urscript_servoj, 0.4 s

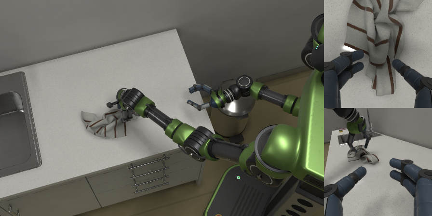R joints 4 -23 100 88 -61 -4, 485 -100 138, 94 30 -17, 31 -95 0, 40, tips 0 -29 145, 12 28 146, -12 28 146. L joints -12 35 49 11 -44 145, 735 88 70, 12 16 -98, 79 -62 -1, 49, tips 0 33 145, 12 -32 146, -12 -32 146. Torso joints 816. Camera 148 768 1951, 21 -38 -90, -88 -48 -1
servoj([0.0659, -0.3975, 1.7488, 1.5417, -1.0688, -0.0725]) # right
rq_move(174) # right
set_thumb([0.000, -0.029, 0.145]) # right
set_index([0.012, 0.028, 0.146]) # right
set_middle([-0.012, 0.028, 0.146]) # right
servoj([-0.2170, 0.6153, 0.8503, 0.1966, -0.7664, 2.5262]) # left
rq_move(157) # left
set_thumb([0.000, 0.033, 0.145]) # left
set_index([0.012, -0.032, 0.146]) # left
set_middle([-0.012, -0.032, 0.146]) # left
set_torso([0.816])

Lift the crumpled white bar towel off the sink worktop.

servoj([0.0660, -0.3978, 1.7487, 1.5424, -1.0690, -0.0737]) # right
set_thumb([0.000, -0.029, 0.146]) # right
set_index([0.012, 0.028, 0.147]) # right
set_middle([-0.012, 0.028, 0.147]) # right
servoj([-0.2153, 0.6532, 0.6994, 0.2312, -0.6486, 2.4827]) # left
rq_move(173) # left
set_thumb([0.000, 0.030, 0.145]) # left
set_index([0.012, -0.029, 0.146]) # left
set_middle([-0.012, -0.030, 0.146]) # left
